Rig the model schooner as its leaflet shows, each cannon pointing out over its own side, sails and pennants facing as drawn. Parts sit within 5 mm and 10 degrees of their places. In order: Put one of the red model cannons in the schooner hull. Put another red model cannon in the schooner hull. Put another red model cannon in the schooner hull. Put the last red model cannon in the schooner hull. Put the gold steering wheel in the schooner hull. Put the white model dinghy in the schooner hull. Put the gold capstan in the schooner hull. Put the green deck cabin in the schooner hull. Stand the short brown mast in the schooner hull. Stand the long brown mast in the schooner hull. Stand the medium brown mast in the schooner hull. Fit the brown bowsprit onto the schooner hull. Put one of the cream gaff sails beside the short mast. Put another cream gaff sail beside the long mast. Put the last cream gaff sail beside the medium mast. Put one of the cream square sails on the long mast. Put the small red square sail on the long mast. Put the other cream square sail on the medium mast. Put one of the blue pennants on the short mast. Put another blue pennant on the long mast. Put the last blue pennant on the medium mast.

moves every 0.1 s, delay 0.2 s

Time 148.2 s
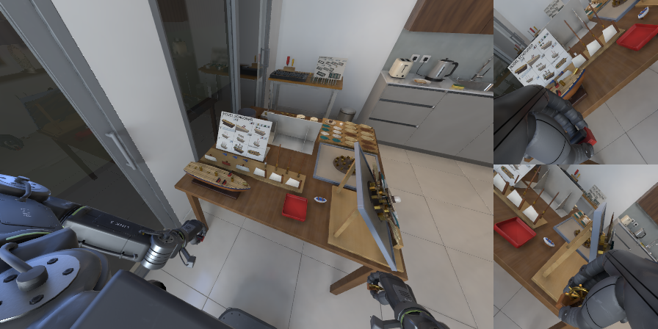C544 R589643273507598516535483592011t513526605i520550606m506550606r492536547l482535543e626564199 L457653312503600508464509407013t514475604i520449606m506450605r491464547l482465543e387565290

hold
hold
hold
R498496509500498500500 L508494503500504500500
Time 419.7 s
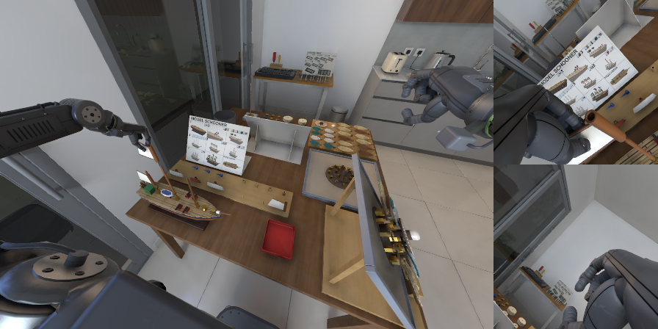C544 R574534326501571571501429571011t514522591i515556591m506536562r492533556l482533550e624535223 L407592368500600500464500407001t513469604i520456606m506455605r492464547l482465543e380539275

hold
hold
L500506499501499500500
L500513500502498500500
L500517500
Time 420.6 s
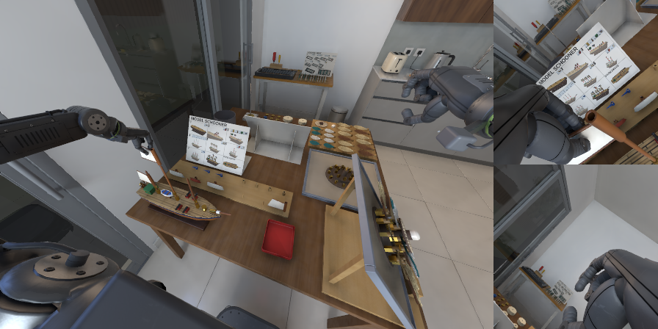C544 R574534326501571571501429571011t514522591i515556591m506536562r492533556l482533550e624535223 L408597368500600502466501406001t513469604i520456606m506455605r492464547l482465543e380539275

L500543498
L501547499
L501548499
L501549499
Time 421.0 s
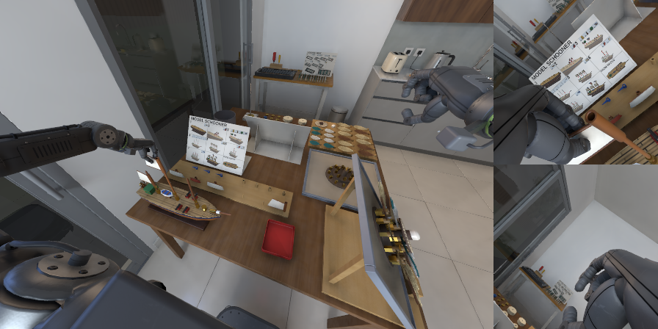C544 R574534326501571571501429571011t514522591i515556591m506536562r492533556l482533550e624535223 L408608368500600502466501406001t513469604i520456606m506455605r492464547l482465543e380543278

L501548497
L501547497
L500544497t503485495i499508497m498508496
L500536498
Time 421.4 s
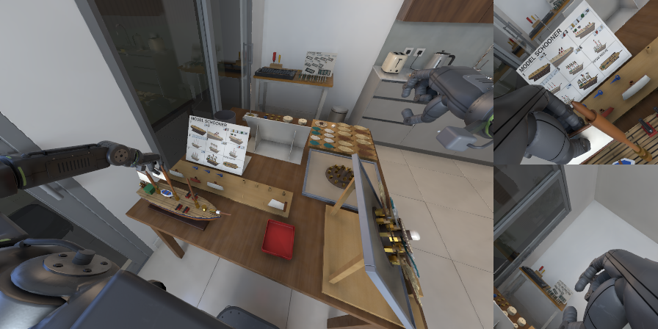C544 R574534326501571571501429571011t514522591i515556591m506536562r492533556l482533550e624535223 L408625368500600501466501406001t513469604i520456606m506455605r492464547l482465543e381550282

L499527499
L499516499
hold
hold
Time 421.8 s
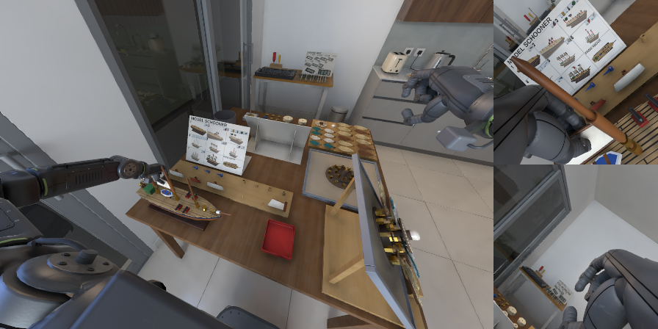C544 R574534326501571571501429571011t514522591i515556591m506536562r492533556l482533550e624535223 L408640368500600501466501406001t513469605i521456606m505455605r492464547l482465543e382558284

hold
Lt502489496i498505498m500505497
Lt501496499i499502499m500502499
Lt500501500i500499500m500499500
Lt500501500i500499500
Lt500502500i500498500m500498500
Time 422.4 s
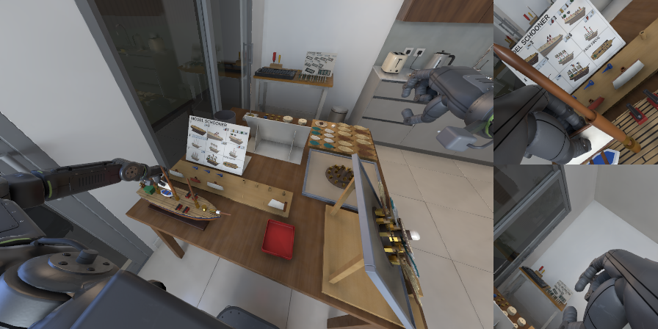C544 R574534326501571571501429571011t514522591i515556591m506536562r492533556l482533550e624535223 L408642368500600502466502406002t513470605i521455606m505455605r492464547l482465543e382559285

Lt500502500i500498500m500498500
Lt500505500i500493500m500494500r500501501l500501501
Lt500510500i500488500m500489500r500502503l500500502
Lt500510500i499487500m500488500r500501505l500501503
Lt500506500r500501504l501502504
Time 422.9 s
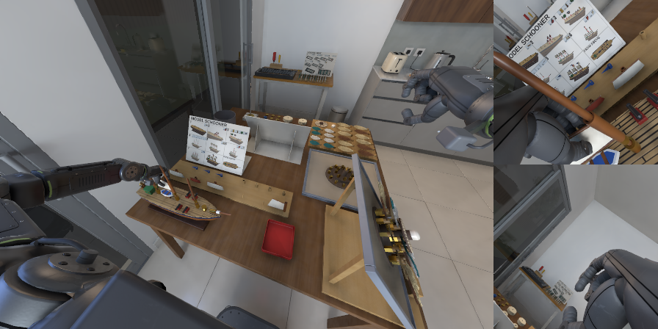C544 R574534326501571571501429571011t514522591i515556591m506536562r492533556l482533550e624535223 L408642368500600502466502406007t513472605i521453606m505452605r492464547l482465543e382559285

Ll501502504
Lr500500502l500500502
Lr500500502l500500501
Ll500500502
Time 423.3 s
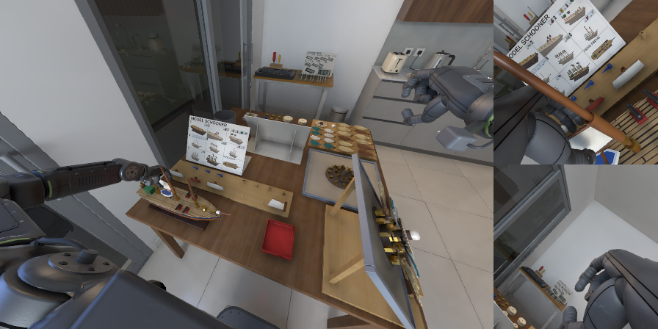C544 R574534326501571571501429571011t514522591i515556591m506536562r492533556l482533550e624535223 L408642368500600502466502406030t513482605i520440606m505440605r492466552l482467547e382559285

Lr500500502
hold
L501497499
L500489498
L500479499
L500472500
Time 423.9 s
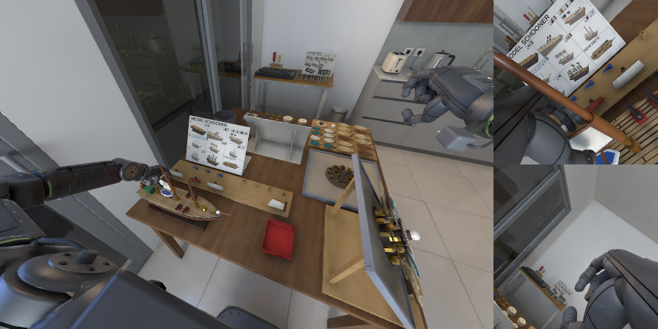C544 R574534326501571571501429571011t514522591i515556591m506536562r492533556l482533550e624535223 L408642368500600502466502406031t513482605i520439606m505439605r492466555l482467550e382559285

L500469504
L501469513
L503470525500500501500
L505474539500499501500
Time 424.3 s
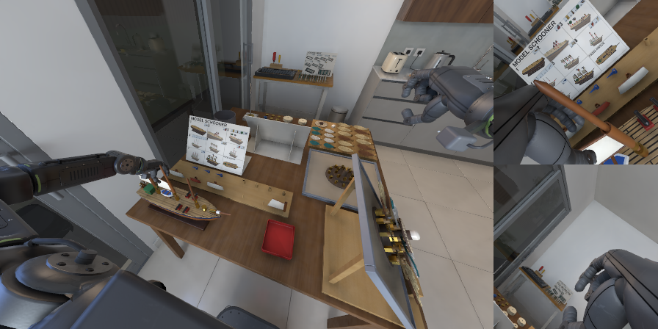C544 R574534326501571571501429571011t514522591i515556591m506536562r492533556l482533550e624535223 L407633369500600502466502406031t513482605i520439606m505439605r492466555l482467550e382555284

L508477551
L512483558501498501500
L517487561501498502500
L524491559
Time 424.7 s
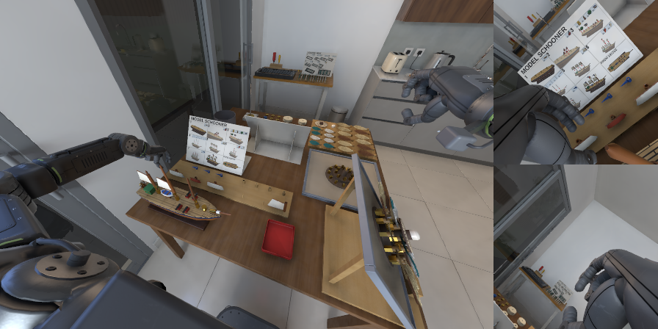C544 R574534326501571571501429571011t514522591i515556591m506536562r492533556l482533550e624535224 L409625381499600502466501406031t513482605i520439606m505439605r492466555l482467550e385562289

L531493555502499503500
L537492545502499503500
L541491534502499503500
L545490519502498503500
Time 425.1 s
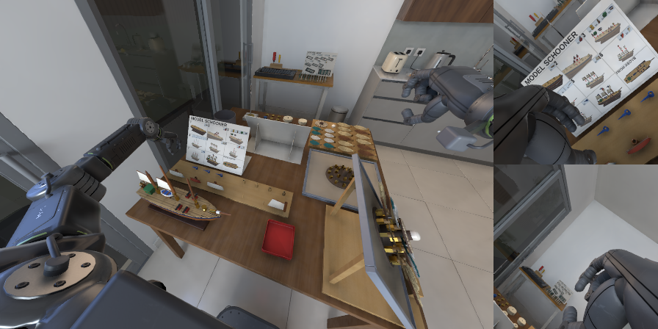C544 R574534326501571571501429571011t514522591i515556591m506536562r492533556l482533550e624535223 L417622403498600502468501405031t513482605i520439606m505439605r492466555l482467550e400575305

L549491506
L554493492e505501503
L557494481
L558496472
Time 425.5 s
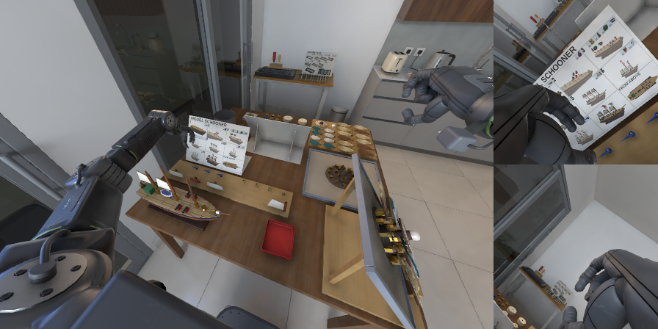C544 R574534325501571571501429571011t514522591i515556591m506536562r492533556l482533550e624535223 L432619410495600503470501405031t513482605i520439606m505439605r492466555l482467550e412576313

L558497466
L557499462
L557500460
L557502459
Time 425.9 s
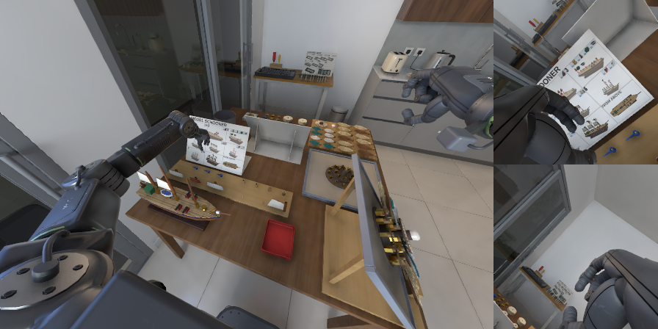C544 R574534325501571571501429571011t514522591i515556591m506536562r492533556l482533550e624535223 L452618401494600504470502405031t513482605i520439606m505439605r492466555l482467550e410577312

L556504459499501499500
L554507459
L553509460498501498500e515512504
L554511461e520513506
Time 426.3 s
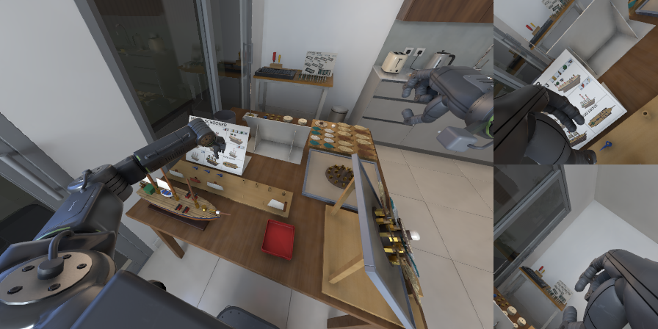C544 R574534325501571571501429571011t514522591i515556591m506536562r492533556l482533550e624535223 L469618389495600504470502405031t513482605i520439606m505439605r492466555l482467550e411580311

L555515462498501498500
L556519465499502498500
L556523468499502498500
L555528471499502497500
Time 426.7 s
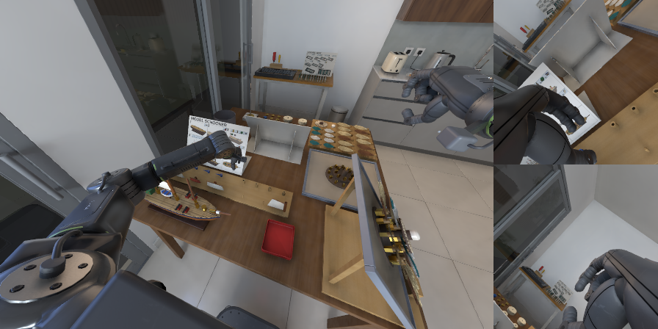C544 R574534325501571571501429571011t514522591i515556591m506536562r492533556l482533550e624535223 L490623375496600502469501405031t513482605i520439606m505439605r492466555l482467550e417585313

L554531474
L551534479499501497500
L550537485498502497500e542519499
L548541491e543517497
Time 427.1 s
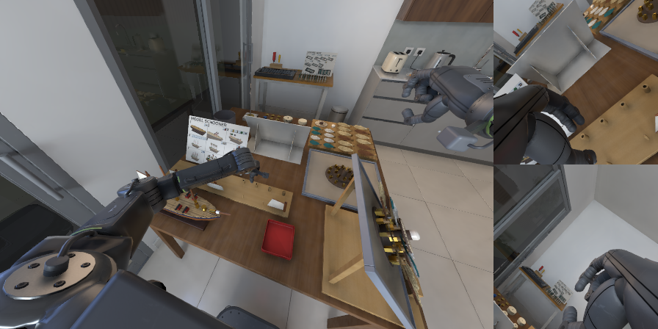C544 R574534325501571571501429571011t514522591i515556591m506536562r492533556l482533550e623535223 L509633365499600501467501406031t513482605i520439606m505439605r492466555l482467550e429593314

L545545496499502497500e544516495
L541549502e545515493
L536550506500501497500
L527544506500501498500
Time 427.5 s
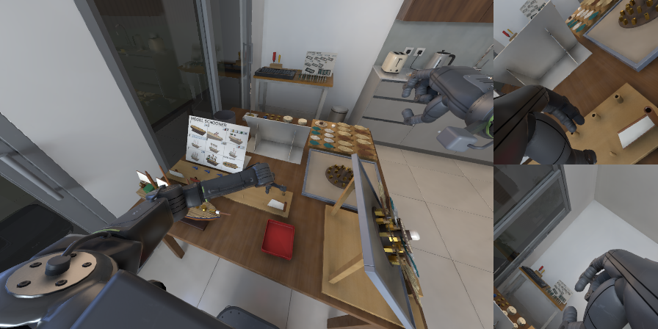C544 R574534325501571571501429571011t514522591i515556591m506536562r492533556l482533550e623535223 L525647363502600499465500406031t513482605i520439606m505439605r492466555l482467550e443599313

L516535505
L507521503
hold
hold
